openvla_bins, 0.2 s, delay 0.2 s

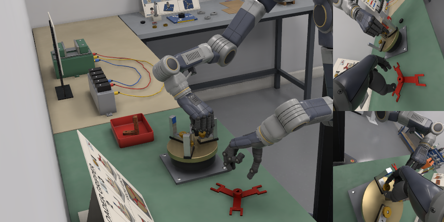R 115 70 1458, 8 90 44, 79 20 -57, 9, tips 10 30 125, 19 62 126, 7 44 69, -10 41 62, -22 41 56. L 211 168 1293, -16 94 31, 74 32 -60, 46, tips 15 -16 124, 23 -77 125, 6 -77 125, -10 -41 66, -22 -39 59. Base. Camera 1673, -8 -89 -44

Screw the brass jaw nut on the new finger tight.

128 128 128 128 128 128 38 127 121 129 127 135 129 128 128 128 128 128 128 128 128 128 128 128 128 128 128 128 123 128 128 128 128 128 128 128 128 128 128 128 128 128 128 128 128 128 128
